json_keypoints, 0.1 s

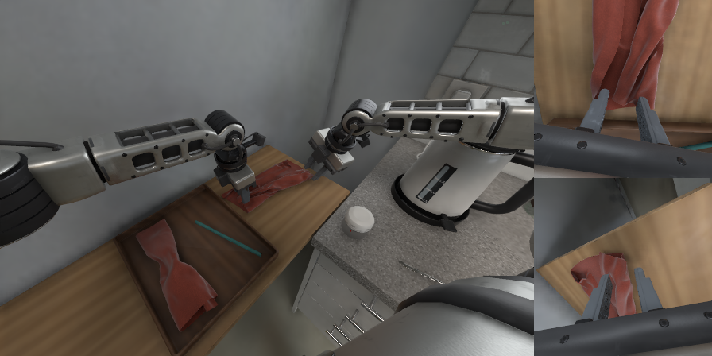R 462 -316 46, 31 19 -93, -93 -14 -33, 32. L 467 -98 37, 9 -10 -99, -98 -20 -7, 38. Base. Head -22 45. Camera 115 -30 444, 66 -27 -71, -37 -93 0
{"right": {"points": [425.3, -338.6, 157.6, 486.0, -312.6, 54.2, 437.8, -319.7, 37.0]}, "left": {"points": [456.2, -86.6, 156.2, 438.8, -103.8, 35.3, 495.3, -92.4, 39.3]}, "base": [0.0, 0.0, 0.000], "head": [-0.384, 0.785]}

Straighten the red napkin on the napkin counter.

{"right": {"points": [428.8, -337.2, 151.8, 489.4, -311.2, 48.4, 441.3, -318.3, 31.2]}, "left": {"points": [456.6, -87.6, 150.6, 438.9, -104.6, 29.6, 495.6, -93.8, 33.6]}, "base": [0.1, 0.0, 0.000], "head": [-0.383, 0.785]}
